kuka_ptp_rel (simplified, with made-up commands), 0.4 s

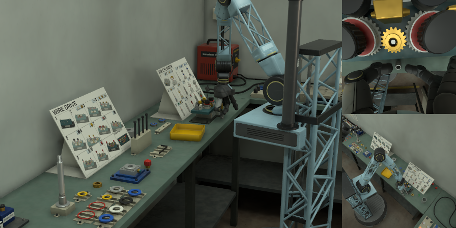R joints -3 30 -35 131 36 28 23, 481 -219 20, 0 0 -100, 11 -99 0, 28, tips 0 -27 158, 30 125 157, 0 24 160, -30 124 157. Torso joints 479. Base. Camera -812 2098 809, 55 -78 -28, -82 -57 -1

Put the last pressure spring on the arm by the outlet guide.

PTP_REL {A1 0.76, A2 0.85, A3 0.90, A4 -0.07, A5 0.81, A6 -0.62, A7 -0.65}
